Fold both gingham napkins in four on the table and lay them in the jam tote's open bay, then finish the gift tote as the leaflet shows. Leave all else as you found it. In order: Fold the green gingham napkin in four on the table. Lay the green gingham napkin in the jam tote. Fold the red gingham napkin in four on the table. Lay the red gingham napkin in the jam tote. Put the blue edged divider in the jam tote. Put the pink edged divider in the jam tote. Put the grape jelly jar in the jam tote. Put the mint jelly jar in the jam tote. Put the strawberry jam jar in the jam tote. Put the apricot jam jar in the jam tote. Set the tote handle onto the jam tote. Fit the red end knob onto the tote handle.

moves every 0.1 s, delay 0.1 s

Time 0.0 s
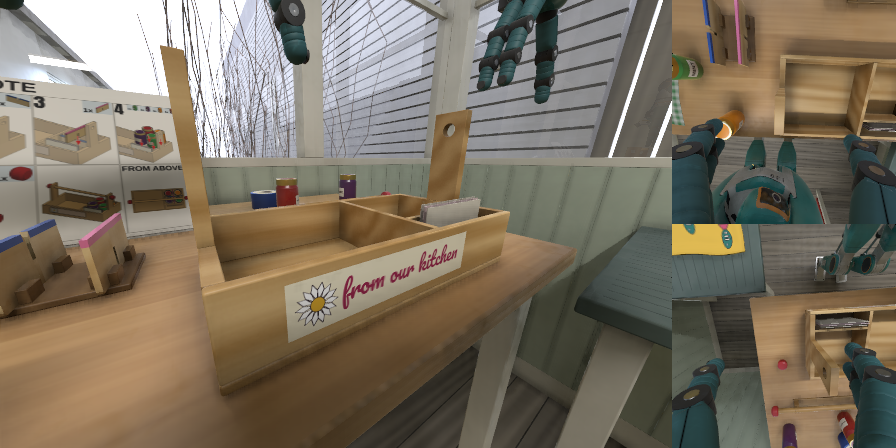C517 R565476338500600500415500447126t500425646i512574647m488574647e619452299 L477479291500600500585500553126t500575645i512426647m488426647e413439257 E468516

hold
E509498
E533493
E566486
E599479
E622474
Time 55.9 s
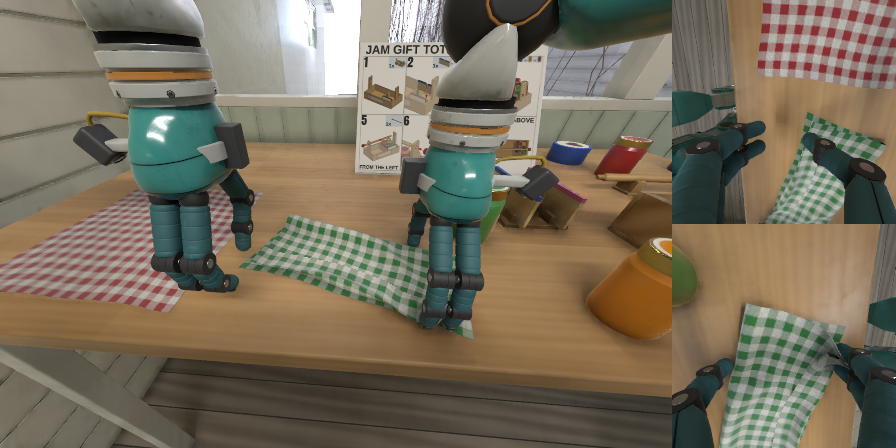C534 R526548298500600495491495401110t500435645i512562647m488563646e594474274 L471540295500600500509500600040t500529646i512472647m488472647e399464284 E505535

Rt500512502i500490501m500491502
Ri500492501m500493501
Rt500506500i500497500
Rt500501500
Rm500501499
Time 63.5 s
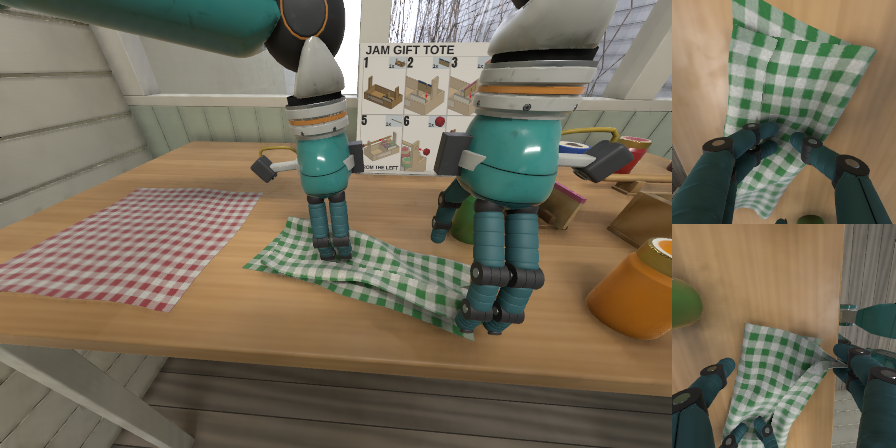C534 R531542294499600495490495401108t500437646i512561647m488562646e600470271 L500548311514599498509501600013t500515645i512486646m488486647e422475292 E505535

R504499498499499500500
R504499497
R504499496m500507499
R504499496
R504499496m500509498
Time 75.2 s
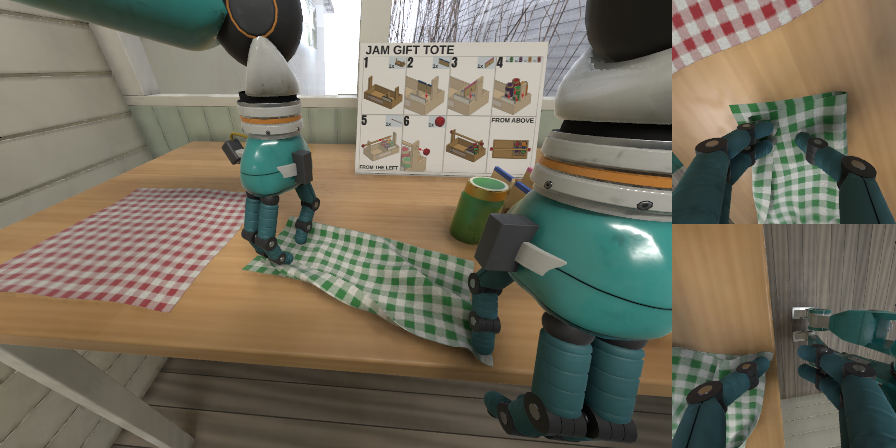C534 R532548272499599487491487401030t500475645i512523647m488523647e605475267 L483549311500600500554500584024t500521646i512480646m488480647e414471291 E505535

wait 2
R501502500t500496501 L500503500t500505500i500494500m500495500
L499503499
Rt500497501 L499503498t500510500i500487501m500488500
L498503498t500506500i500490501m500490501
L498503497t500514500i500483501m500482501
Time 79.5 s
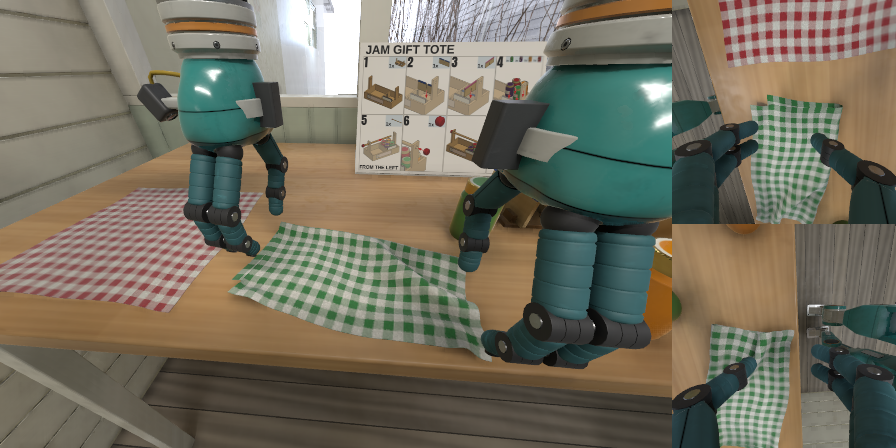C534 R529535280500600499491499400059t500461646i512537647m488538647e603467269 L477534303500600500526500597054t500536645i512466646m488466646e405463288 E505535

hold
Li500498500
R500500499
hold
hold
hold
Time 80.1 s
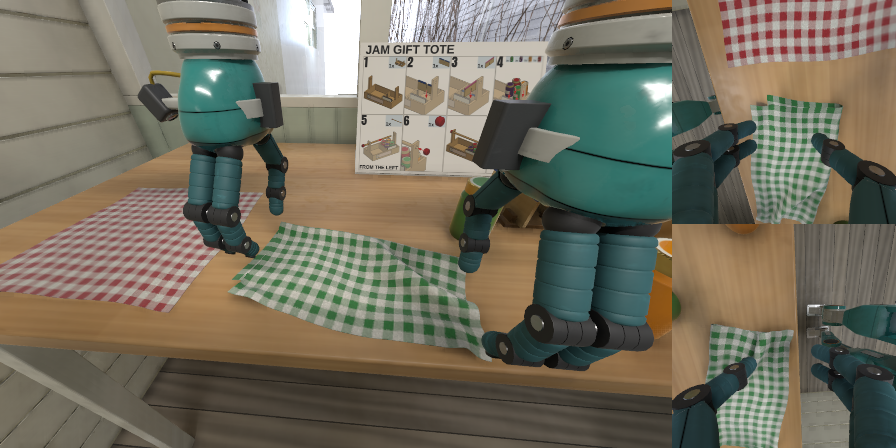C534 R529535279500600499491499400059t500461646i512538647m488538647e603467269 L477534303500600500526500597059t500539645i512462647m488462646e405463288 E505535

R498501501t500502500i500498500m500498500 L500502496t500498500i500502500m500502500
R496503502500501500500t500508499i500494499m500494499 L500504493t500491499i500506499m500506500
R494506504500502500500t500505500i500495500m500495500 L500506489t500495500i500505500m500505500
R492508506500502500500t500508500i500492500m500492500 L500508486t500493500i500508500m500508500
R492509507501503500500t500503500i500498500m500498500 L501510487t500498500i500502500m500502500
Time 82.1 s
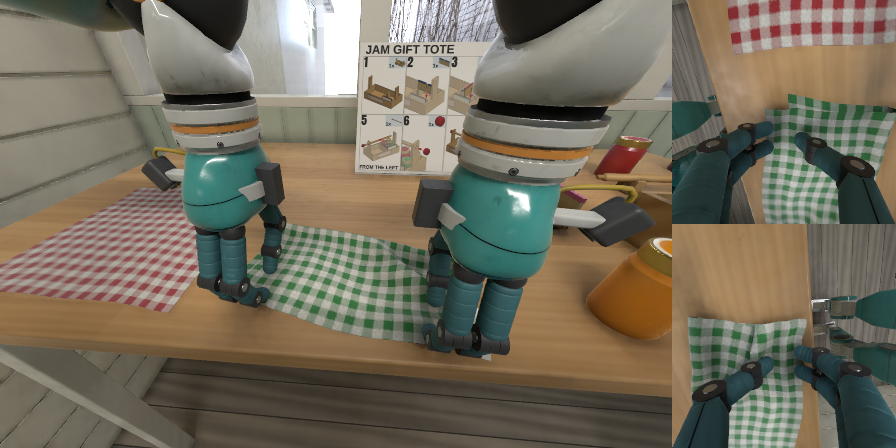C534 R524547283500600500485500401021t500480645i512519646m488519646e597475272 L477547295500600500526500597022t500520645i512481647m488481646e405470287 E505535

R500503500 L500502500
R500503500 L500503500
R500503500 L500503500
R500503500 L500503500
L500503500
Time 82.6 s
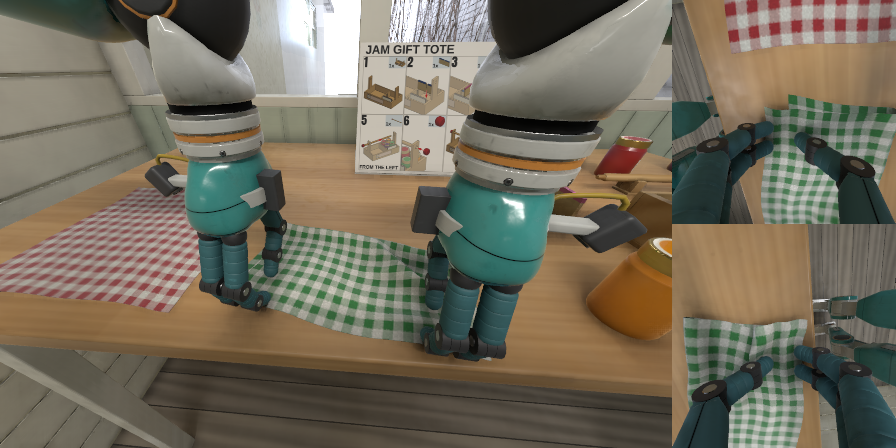C534 R524548283500600500485500401022t500480645i512519646m488519647e597476272 L477548295500600500526500597022t500520646i512481647m488481646e405470287 E505535

R500502500
R500503500 L500503499
R500503500
R500504500
Rm500501500
Rt500500501
hold
Rt500503501i500497501m500497501 Lt500496500i500504500m500504500
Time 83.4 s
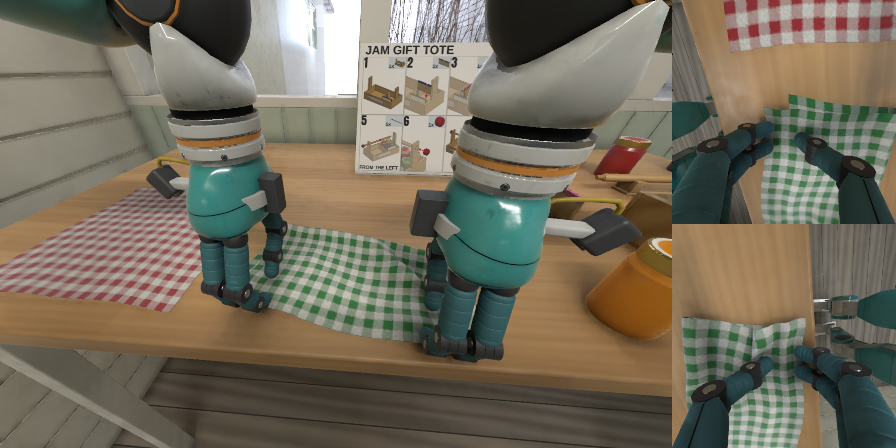C534 R524549284500600500485500401022t500480645i512519646m488519646e597477272 L477549295500600500526500597022t500520645i512481647m488481646e406471288 E505535

R500503500t500504500i500496500m500496500 L500502500i500505500m500505500
R501502499t500505500i500495500m500495500 Lt500496500i500505500
R501502499t500505500i500495500m500495500 Lt500496500i500505500m500505500
Rt500505500i500495500m500495500 L499501500t500496500i500505500m500505500
Rt500504500i500495500m500495500 Lt500496500i500505500m500505500
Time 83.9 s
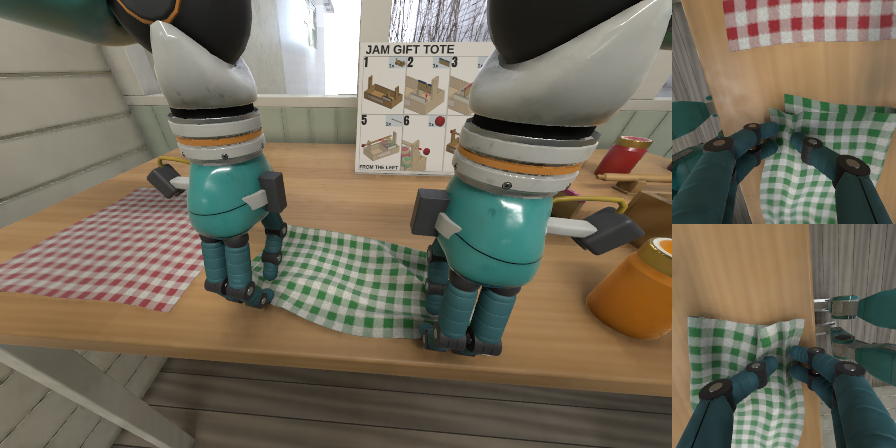C534 R524549284500600501485500401010t500486645i512513646m488513647e597476272 L478549295500600500526500597011t500515645i512487647m488487647e406471288 E505535

Rt500505500i500495500m500495500 Lt500496500i500505500m500505500
Ri500495500m500495500 Lt500496500i500505500m500505500
Rt500505500i500495500m500495500 Lt500496500i500505500m500505500
Rt500505500i500495500m500495500 Lt500496500i500505500m500505500
R500502500t500505500i500495500m500494500 Lt500496501i500506500m500506500
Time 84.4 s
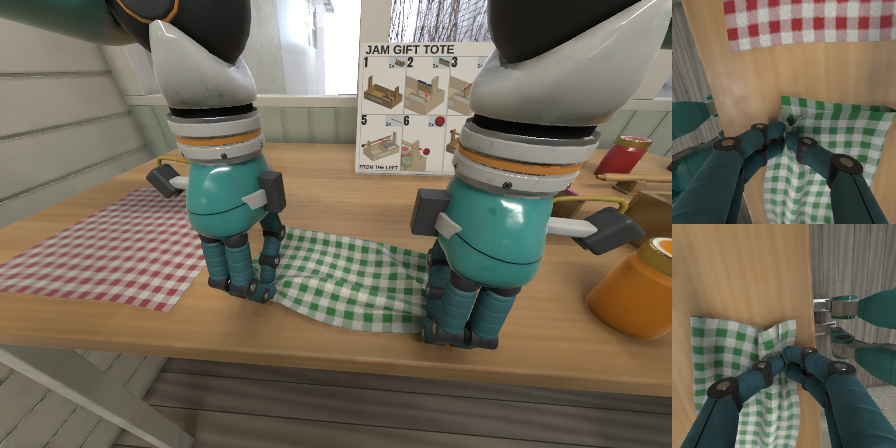C534 R524549283500600500485500401000t500492645i512507647m488508647e597476272 L478549295500600500526500597000t500509645i512494647m488493647e406471288 E505535

Rt500505500i500494500m500494500 Lt500496501i500506500m500506500
Rt500502499i500498499m500497499 Lt500495500
Rt500506497i500494497m500494497 Lt500497498i500504498m500503498
Rt500510495i500491496m500491496 Lt500492497i500508497m500507497
Rt500511495m500491496 Lt500489495i500510495m500509496
Li500510496m500508497
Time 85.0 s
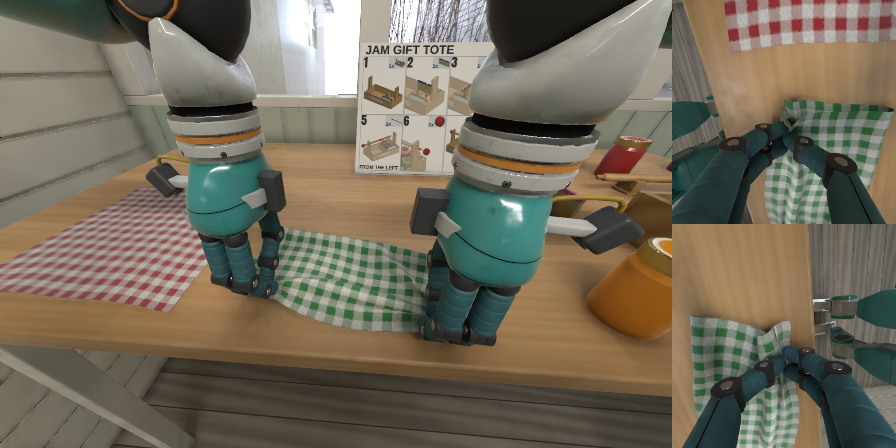C534 R524549283500600500485500401000t500493646i512505647m488506647e597476272 L478548295500600500526500597000t500507646i512496648m488498647e406471288 E505535

Rt500510496
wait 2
R501500501 L500500501
R501497503 L500497503
R502492506 L501492506
R502488507 L501488507
R501486508m500492497 L502486507
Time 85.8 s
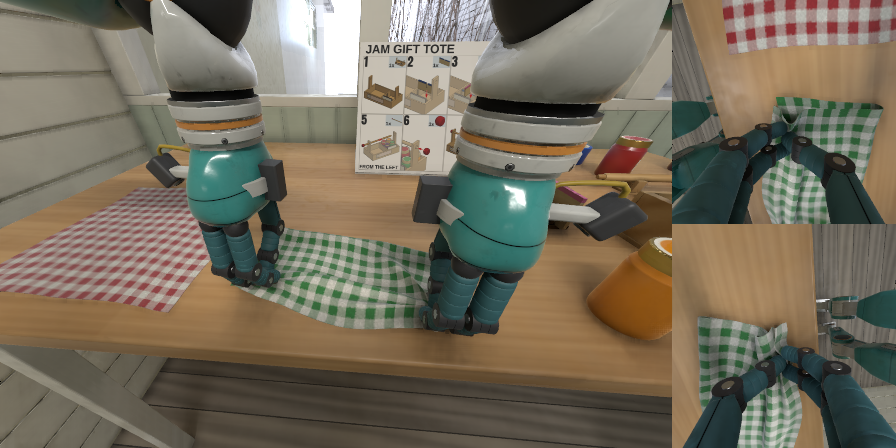C534 R525546285500600500485500401000t500494646i512505647m488505647e597475272 L478546296500600500526500597000t500506646i512496648m488502646e406470288 E505535

R501486508 L502486507
R501490505 L501490506
R501494503 L501494504
R500497501
hold
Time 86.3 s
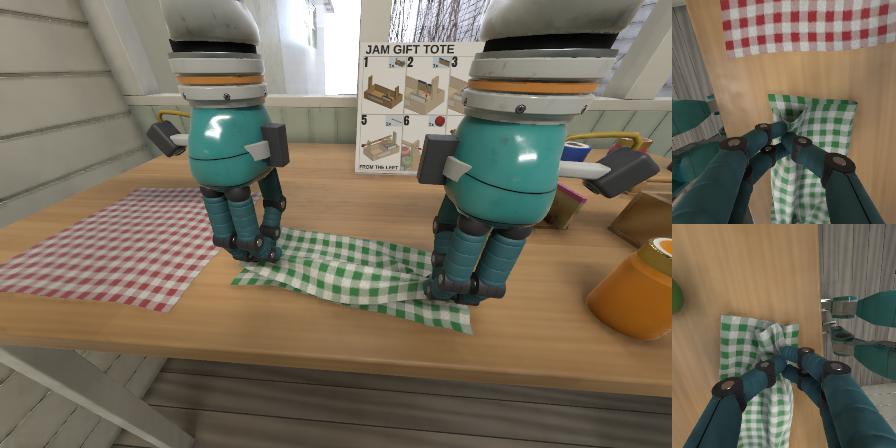C534 R525540288500600500485500401000t500494646i512505647m488504647e598471272 L478540299500600500526500597000t500506646i512496648m488502646e406466288 E505535

R500500500
hold
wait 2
L500500500
hold
R501498502 L500498502
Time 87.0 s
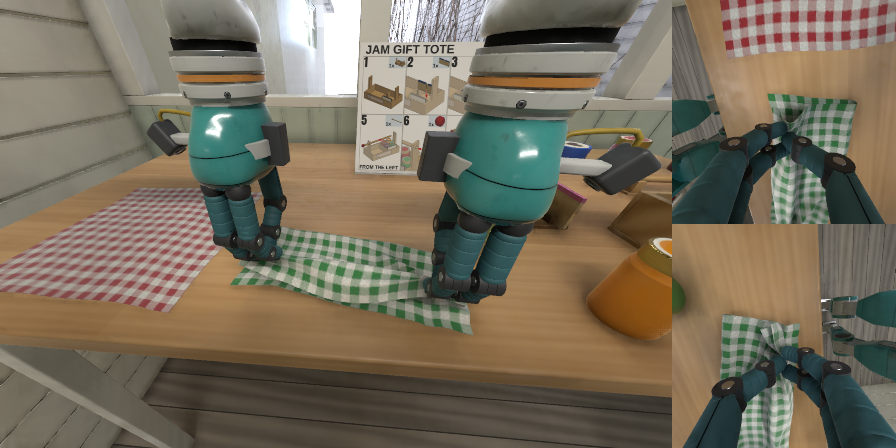C534 R525540288500600500485500401000t500494646i512505647m488504647e598471273 L479540299500600500526500597000t500506646i512496648m488502646e406466288 E505535

R502496506500501500500 L501495505
R503493509500502500500 L502493508
R503491511500502500500 L503491510500499500500
R503489513500502500500 L503490513
R504488515500502500500 L503490515
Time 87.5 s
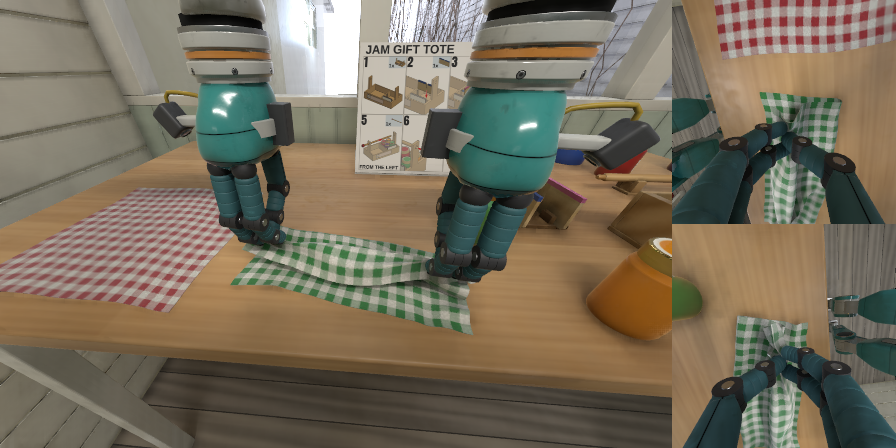C534 R526537292500600500482500402000t500494646i512505647m488504647e598469272 L480537303500600500525500597000t500506646i512496648m488502646e407465288 E505535

R504489516500503500500 L503489516500499500500
R504489516500503500500 L504489516
R504490517500502500500 L504489516500499500500
R504490517500502500500 L504490517
R503490518 L505490517
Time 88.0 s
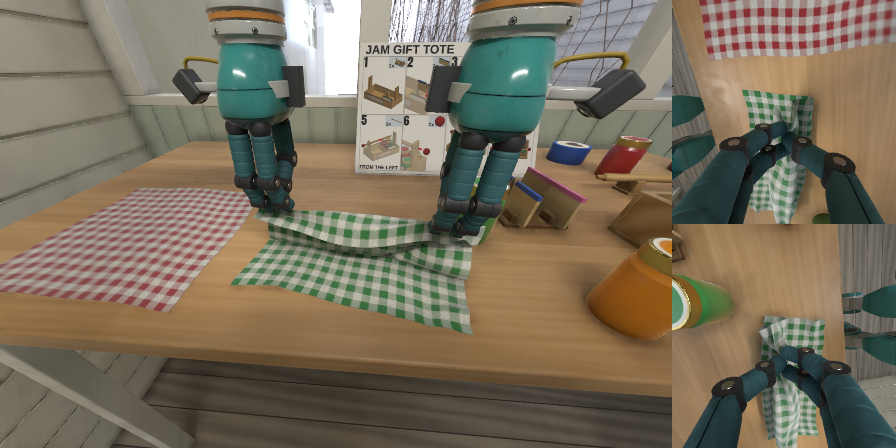C534 R529531301500600500478500403000t500494646i512505647m488504647e598466273 L481531312500600500524500597000t500506646i512496648m488502646e410462290 E505535

R503491518 L505491517
R504492517 L504491518
R505491518 L504492518
R505491518 L504492518
R504492518 L504492518
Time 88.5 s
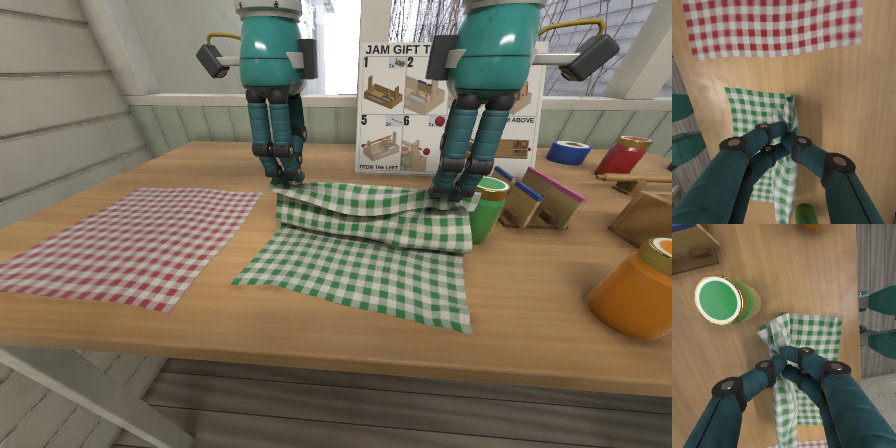C534 R531525311500600500477500403000t500494646i512505647m488504647e596464274 L484526322500600500524500597000t500506646i512496648m488502646e415460291 E505535

R504493516 L504493516
R504494514 L503494514
R503495511 L503495511
R502497508 L503496508
R501498504
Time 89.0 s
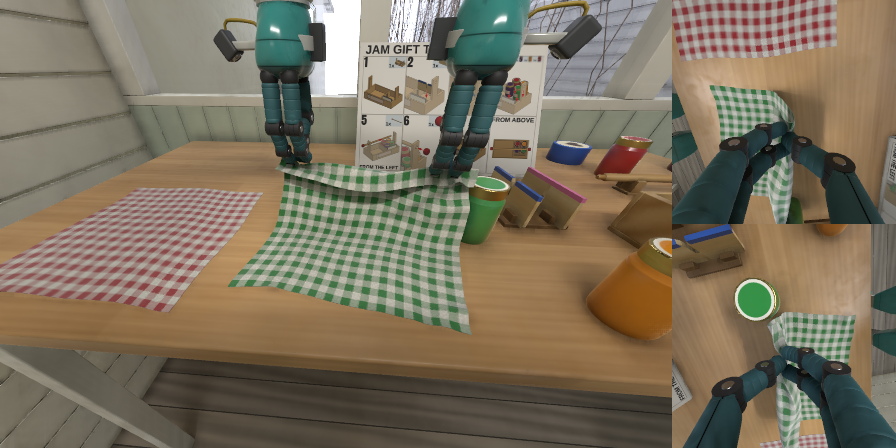C534 R533522318500600500477500403000t500494646i512505647m488504647e594462275 L486522329500600500524500597000t500506646i512496648m488502646e420459293 E505535

L500500501
R500500500
hold
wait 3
R499503500 L499503500
R499506499 L498506500
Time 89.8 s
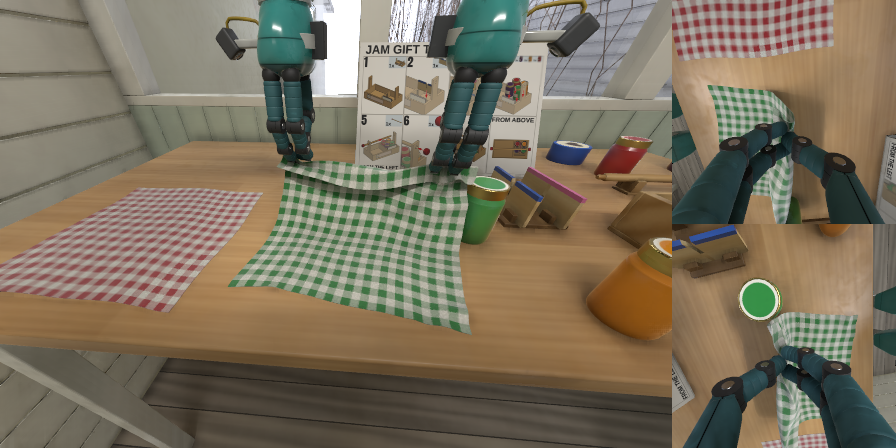C534 R533522319500600500477500403000t500494646i512505647m488504647e593462275 L486522330500600500524500597000t500506646i512496648m488502646e421459293 E505535

R498509498 L497509499
R497511497 L497511498
R496513496 L496514496500499500500
R496514495 L495515496
R496514494 L495514495
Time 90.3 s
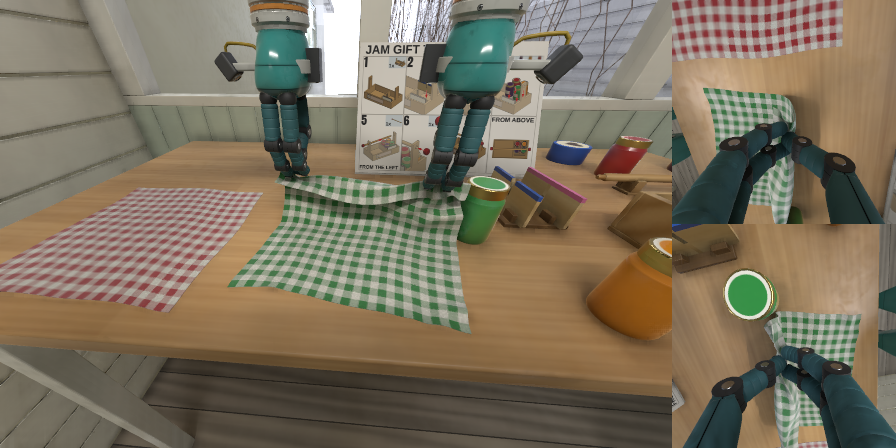C534 R531528318500600500477500403000t500494646i512505647m488504647e593464275 L484528329500600500523500597000t500506646i512496648m488502646e420462292 E505535

R496513493 L495512493
R497513491 L496511492
R497512489 L497511491
R498511488 L497511489
R498510487 L497511487
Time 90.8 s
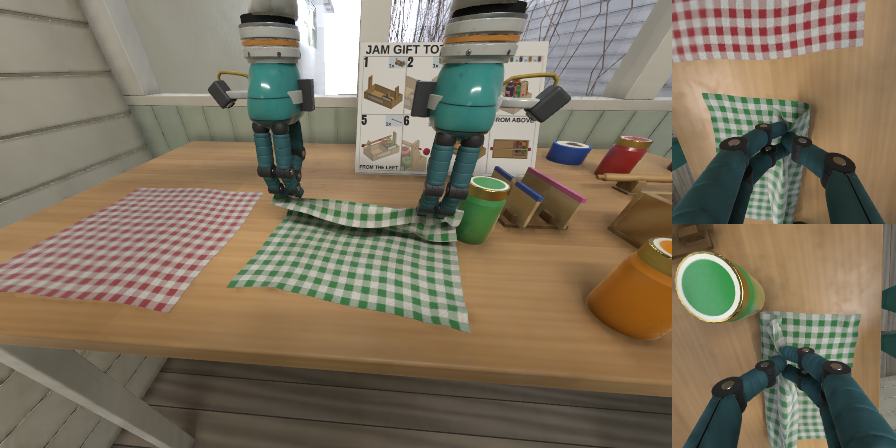C534 R530535313500600500477500403000t500494646i512505647m488504647e593468275 L482535325500600500523500597000t500506646i512496648m488502646e416465292 E505535

R498510486 L497510486
R497510486e502502498 L497510487
R497509487e502501499 L497510487
R498508487 L497509487e494500498
R498509486 L497509486
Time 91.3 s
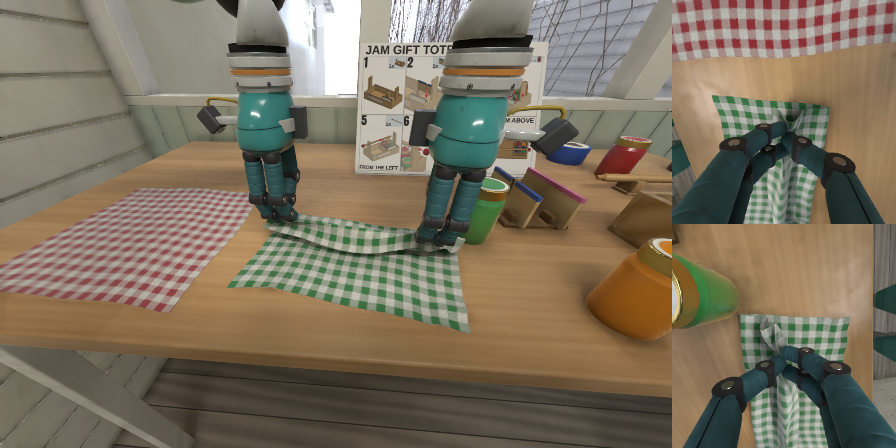C534 R528540305500600500477500403000t500494646i512505647m488504647e595470274 L480541317500600500523500597000t500506646i512496648m488502646e412467290 E505535

R497507487 L497506487
R497507488 L497507487
R497505489 L498505488
R498504491 L498504491
R498503493 L498503494
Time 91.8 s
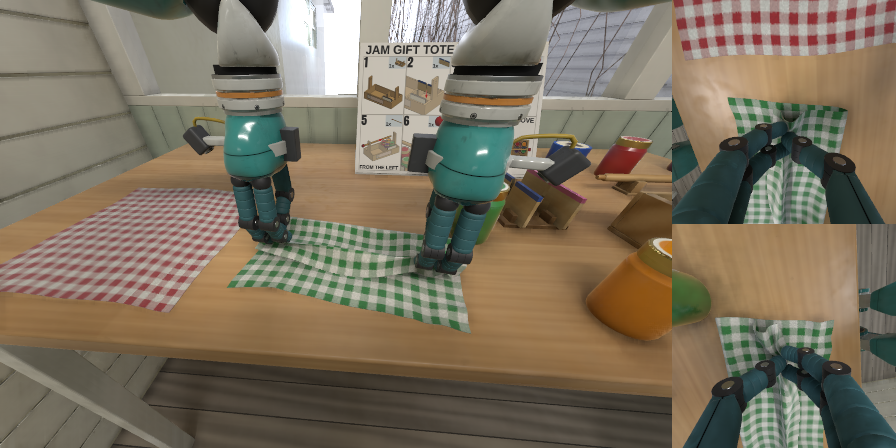C534 R527544299500600500477500403000t500494646i512505647m488504647e596472273 L479544310500600500523500597000t500506646i512496648m488502646e410468289 E505535

hold
hold
hold
R500501498 L500501497
R499501496 L499502494
R498502493 L498503490
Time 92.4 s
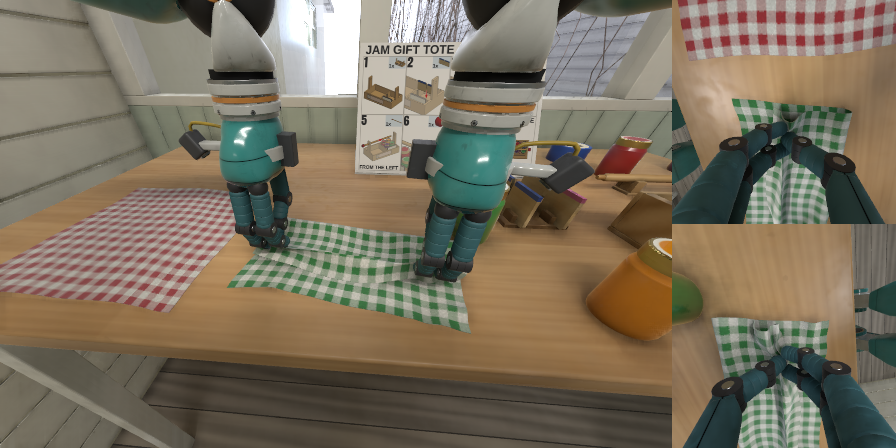C534 R526544297500600500477500403000t500494646i512505647m488504647e596473273 L479544309500600500523500597000t500506646i512496648m488502646e409468289 E505535

R498503491499501500500 L497504488
R498505490 L497505487
R497505490 L497505488
R498503492 L497504490
R499502495 L498502493
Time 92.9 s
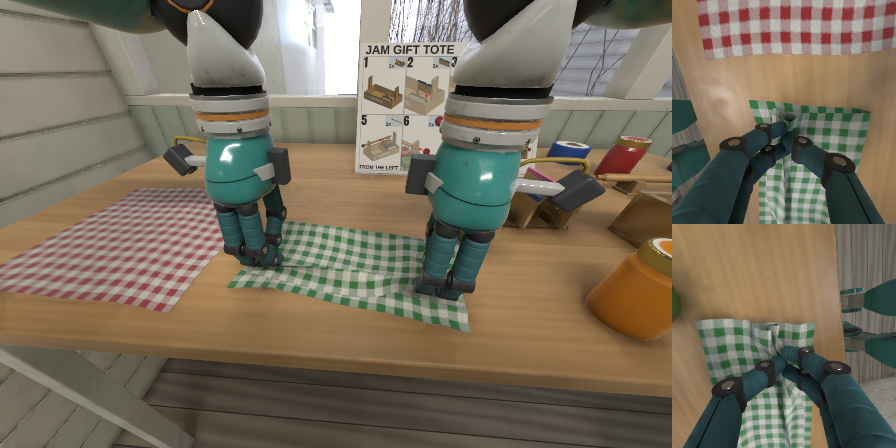C534 R525546293500600499476499403000t500494646i512505647m488504647e596475273 L477547303500600500523500597000t500506646i512496648m488502646e406470288 E505535

L499501497
hold
hold
hold
Rt500507496i500494497m500495497 Lt500494497i500507496m500501499
Rt500496499i500505499m500506499 Lt500505499i500496498m500490501
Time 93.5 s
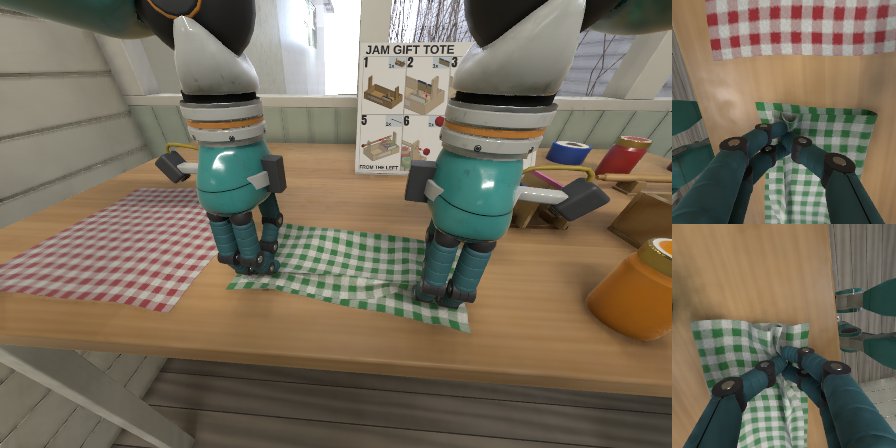C534 R525547291500600499476499403000t500494646i512505647m488504647e596475273 L476547301500600500523500597000t500506646i512496648m488502646e405470287 E505535

Rt500484500i500516500m500517500 Lt500517500i500483499m500479501
Rt500481500i500520500m500521500 Lt500521500i500480499m500475501
Rt500485500 Li500483500m500481500
hold
Rm500503500 Lt500502500
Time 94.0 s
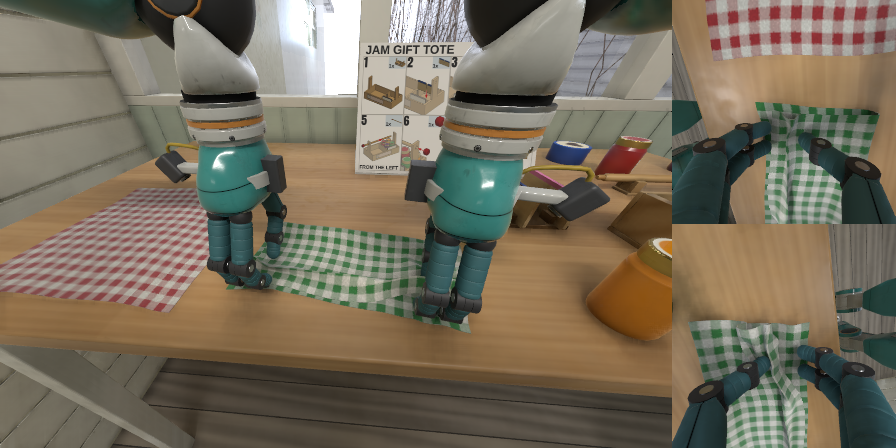C534 R525547291500600499476499403031t500475645i512523647m488524647e596475273 L476547301500600500523500597031t500526645i512477647m488477646e405470287 E505535

hold
hold
hold
R500494500 L500495500
R500489499 L501489500
R500486499 L500486500
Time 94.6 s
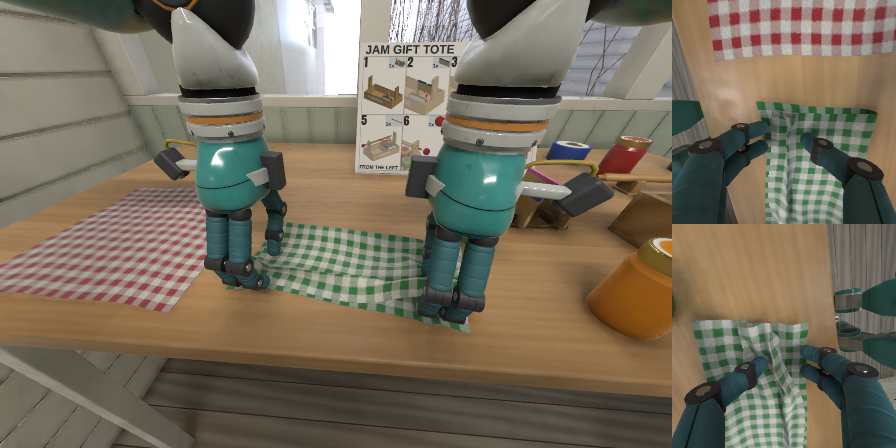C534 R525545291500600499476499403034t500474645i512525647m488525647e596475273 L477546301500600500523500597035t500527645i512474647m488475646e405470287 E505535

R500487499 L499487499
R500486500 L499486500
R500487500 L500487501
R500493500 L500492500500501500500
hold
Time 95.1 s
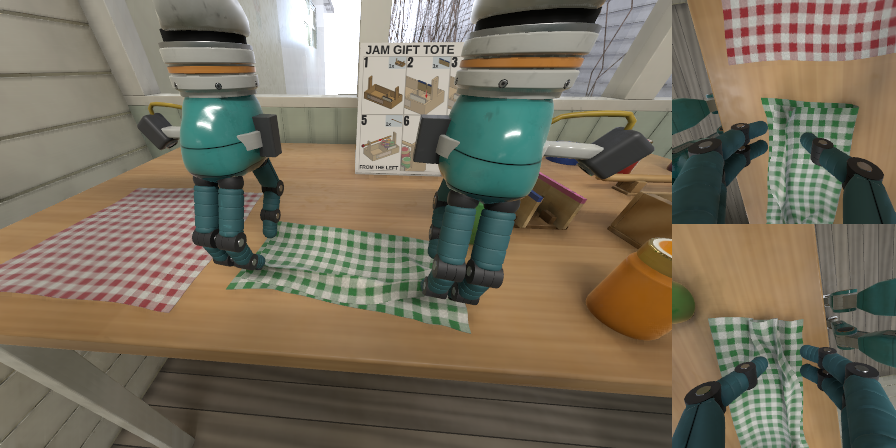C534 R525538291500600499476499403034t500474645i512525647m488525647e597470273 L477539301500600500523500597035t500526645i512474647m488475646e405465287 E505535

hold
hold
R501500504499500500500 L502500501499500501500
R502500508498500500500 L503501501498500501500
R503500511497500501500 L504502502497500501500
R504501513496500501500 L504503503496499501500
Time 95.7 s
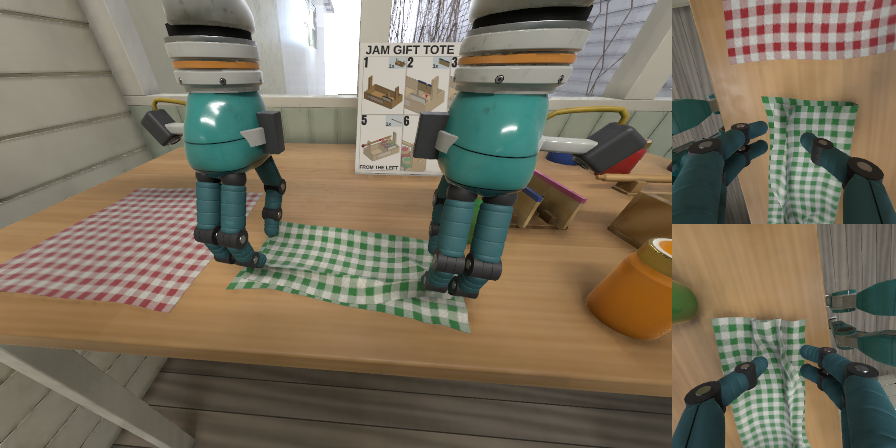C534 R525538293500600498476498403034t500474645i512525647m488525647e597470273 L477539301499600498524502597035t500526645i512474647m488475646e406465288 E505535

R505504514495499501500 L505504503495499501500
R505506513494499502500 L505505502494500501500
R505507511494500502500 L504506502493500501500
R503508508495500501500 L503506501494500502500
R501509505496500501500 L501508501496500501500
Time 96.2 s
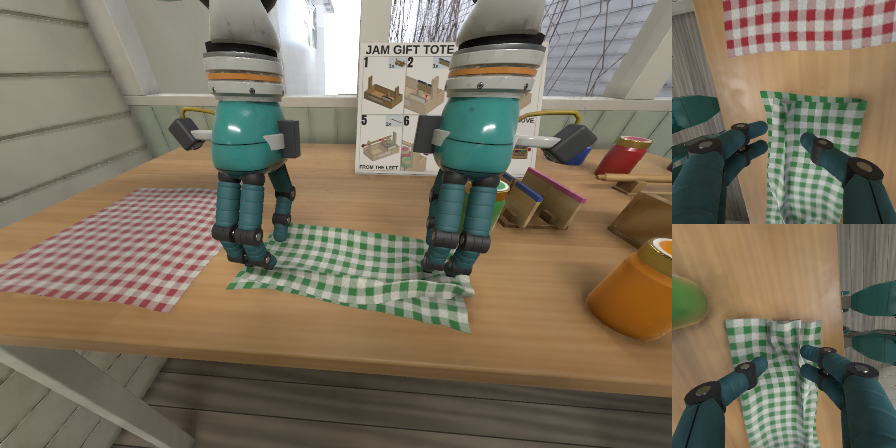C534 R528540299497599488477487403034t500474645i512525647m488525647e596472273 L480541302497599488523512597035t500526645i512474647m488475646e410468290 E505535

R500511502497500500500 L500510500497500501500
R500513499 L499512499
R500514498500500500500 L500511498
R500509497 L500507498
R499503496 L499503497
